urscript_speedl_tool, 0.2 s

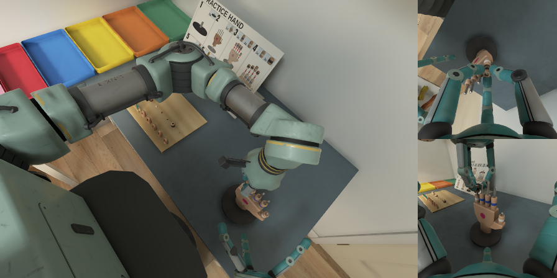R 180 527 32, 16 0 99, 85 50 -14, 142, tips 0 -109 127, 96 55 129, -96 55 129. L 164 503 145, -1 100 0, -44 -1 90, 11, tips 0 13 147, 12 -7 146, -13 -7 147. Base. Camera 690, 10 88 46, 99 -11 0

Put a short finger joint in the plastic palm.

speedl(in_tool([0.000, 0.000, 0.000, 0.00, 0.00, 0.00]), a=5) # right
rq_move(0) # right
set_thumb([0.000, 0.000, 0.000]) # right
set_index([0.000, 0.000, 0.000]) # right
set_middle([0.000, 0.000, 0.000]) # right
speedl(in_tool([0.000, 0.000, 0.000, 0.00, 0.00, 0.00]), a=5) # left
rq_move(255) # left
set_thumb([0.000, 0.020, 0.009]) # left
set_index([0.024, -0.015, 0.017]) # left
set_middle([-0.024, -0.019, 0.017]) # left
set_base([0.000, 0.000, 0.00])
